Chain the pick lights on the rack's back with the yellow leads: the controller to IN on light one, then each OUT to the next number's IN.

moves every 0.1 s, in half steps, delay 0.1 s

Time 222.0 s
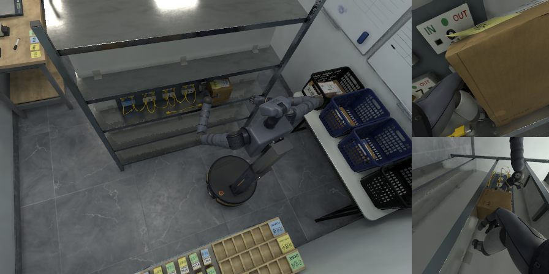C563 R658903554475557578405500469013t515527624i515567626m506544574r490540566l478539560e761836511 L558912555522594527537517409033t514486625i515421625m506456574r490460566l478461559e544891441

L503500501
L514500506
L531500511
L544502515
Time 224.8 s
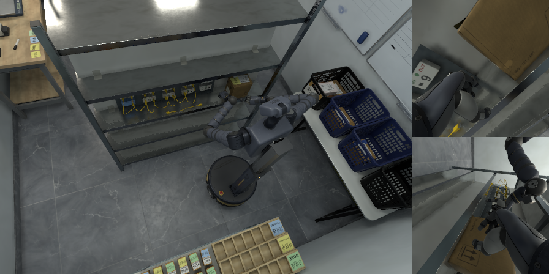C563 R646903551462557573412500453013t515527624i515567626m506544574r490540566l478539560e756839518 L590907547477597513519517403032t515485624i515421625m506456574r490460566l478461559e558891457

R470502495500488500500 L478498462488506536500
R472502494500488500500 L478498462488508536500
R472502494500486500500 L477498465489508535500
R470504495500486500500 L477500465489506535500e478484501
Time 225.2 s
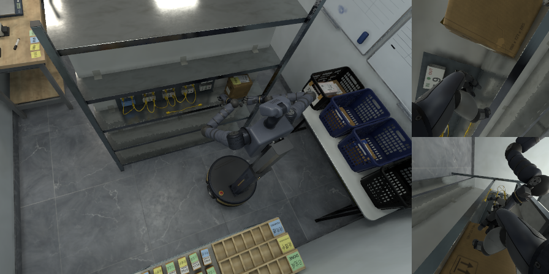C563 R639904550455557569416500445013t515527624i515567626m506544574r490540566l478539560e751839523 L584907539452588507510513401032t515485624i515421625m506456574r490460566l478461559e554889457

R470504495500488500500 L478500464489506535500
R472504494500488500500 L478500462489506535500
R472502494500488500500 L479502461489506535500
R472500494500488500500 L478502459489506535500
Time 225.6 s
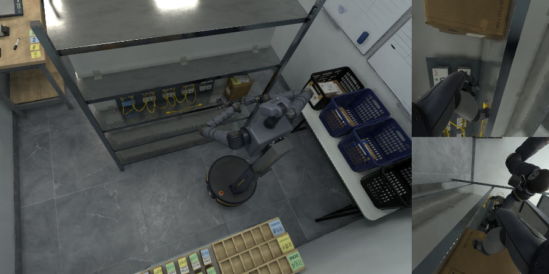C563 R633905549449557564422500437013t515527624i515567626m506544574r490540566l478539560e746839528 L578906530431572503502506400032t515485624i515421625m506456574r490460566l478461559e549886456

R474502494500488500500 L478502464490506532500
R483502498500492500500 L486500478493504522500
hold
R500498500 L502500499
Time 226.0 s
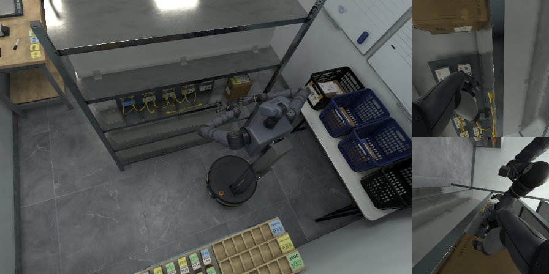C563 R628905548444557560427500432013t515527624i515567626m506544574r490540566l478539560e741838532 L573906524418557502497501400032t515485624i515421625m506456574r490460566l478461559e546885455

L502500499
B499500500
R500500500 B490500500
B476500501
